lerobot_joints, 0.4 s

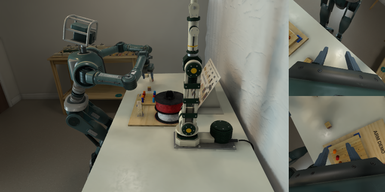R joints 84 32 -70 100 -93 88 3, 483 -62 170, 15 29 -94, 89 -45 1, 56. L joints 94 38 -91 84 -55 107 -113, 415 168 153, -55 -15 -82, -27 96 0, 56. Torso joints 301. Base. Camera 260 -1649 786, 10 89 -44, 99 -14 -6
{"right_j1.pos": 84.3, "right_j2.pos": 32.1, "right_j3.pos": -69.9, "right_j4.pos": 100.5, "right_j5.pos": -93.3, "right_j6.pos": 88.4, "right_j7.pos": 3.5, "right_grip.pos": 51, "left_j1.pos": 94.1, "left_j2.pos": 37.6, "left_j3.pos": -91.2, "left_j4.pos": 83.7, "left_j5.pos": -55.3, "left_j6.pos": 107.2, "left_j7.pos": -113.0, "left_grip.pos": 51, "t1.pos": 300.7, "forward.pos": 0.0, "left.pos": 0.0, "turn_left.pos": 0.0}

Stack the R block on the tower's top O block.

{"right_j1.pos": 84.3, "right_j2.pos": 32.0, "right_j3.pos": -69.9, "right_j4.pos": 100.4, "right_j5.pos": -93.3, "right_j6.pos": 88.5, "right_j7.pos": 3.5, "right_grip.pos": 51, "left_j1.pos": 94.1, "left_j2.pos": 37.7, "left_j3.pos": -91.2, "left_j4.pos": 83.6, "left_j5.pos": -55.3, "left_j6.pos": 107.2, "left_j7.pos": -113.1, "left_grip.pos": 51, "t1.pos": 300.7, "forward.pos": -2.8, "left.pos": 39.2, "turn_left.pos": 0.0}
